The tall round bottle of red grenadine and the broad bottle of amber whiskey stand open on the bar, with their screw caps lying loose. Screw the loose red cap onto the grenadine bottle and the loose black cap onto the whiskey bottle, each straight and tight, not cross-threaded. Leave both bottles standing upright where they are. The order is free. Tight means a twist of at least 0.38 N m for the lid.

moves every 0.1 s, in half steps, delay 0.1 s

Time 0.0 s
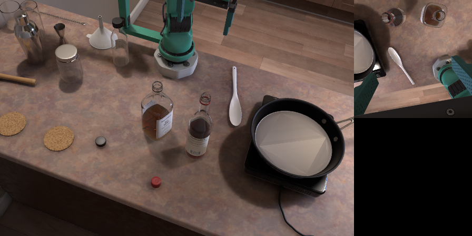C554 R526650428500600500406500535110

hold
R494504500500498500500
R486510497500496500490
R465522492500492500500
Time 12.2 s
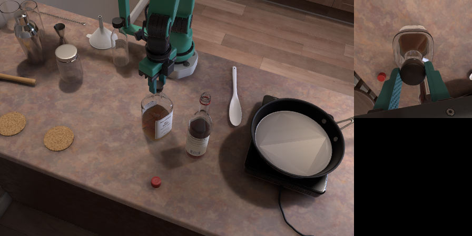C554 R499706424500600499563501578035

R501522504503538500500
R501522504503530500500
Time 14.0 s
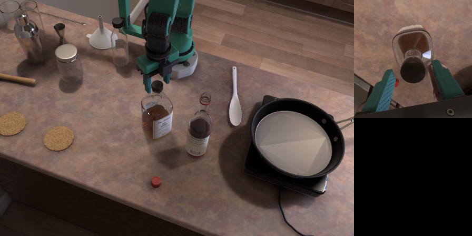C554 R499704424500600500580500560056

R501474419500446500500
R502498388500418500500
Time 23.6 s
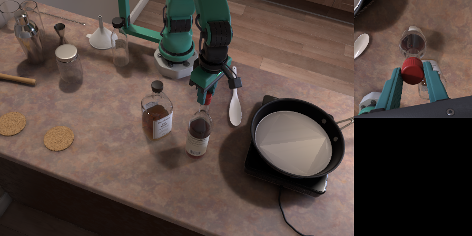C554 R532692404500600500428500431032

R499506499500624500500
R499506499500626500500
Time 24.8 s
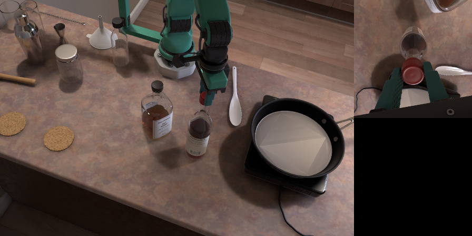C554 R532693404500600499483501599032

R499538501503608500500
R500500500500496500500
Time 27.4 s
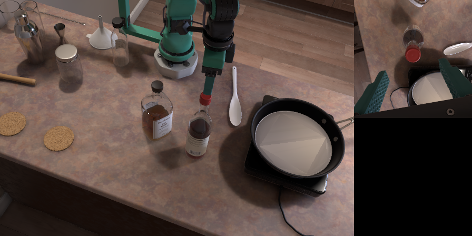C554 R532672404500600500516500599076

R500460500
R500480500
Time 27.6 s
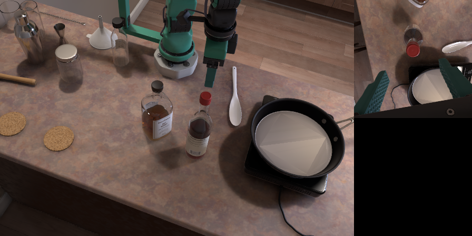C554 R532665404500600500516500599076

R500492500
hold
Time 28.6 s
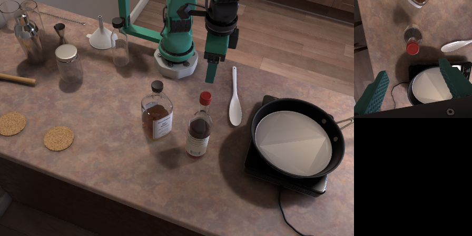C554 R532663404500600500516500599076

done
